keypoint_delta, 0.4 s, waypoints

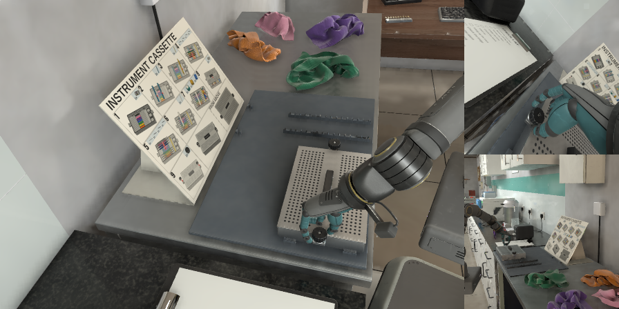R 100 580 406, 0 100 0, -96 0 29, 14, tips 0 20 105, 27 55 106, 5 38 59. Base. Camera 642, -7 67 74, 99 11 0

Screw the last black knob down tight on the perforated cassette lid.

R500500500487500504513500496t509512499i495486497m500500499 B500500500
